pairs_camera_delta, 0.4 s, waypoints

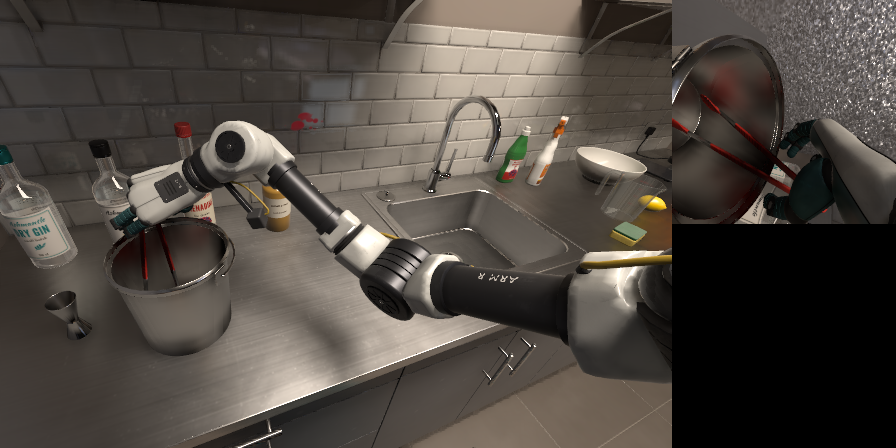R -316 -10 551, -60 22 77, -65 42 -63, 58, tips 15 12 123, 23 87 124, 6 83 125, -10 41 61, -22 40 56. Camera 1469, 9 -80 -59

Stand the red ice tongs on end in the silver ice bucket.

position x=+25 y=-30 z=-44 rotation rx=+0.1 ry=+0.0 rz=+0.0 grip=-7 thumb thumb_x=+0 thumb_y=+2 thumb_z=+1 index index_x=+1 index_y=-6 index_z=+1 middle middle_x=+0 middle_y=-2 middle_z=+1 ring ring_x=+0 ring_y=-1 ring_z=+5 little little_x=+0 little_y=+0 little_z=+3
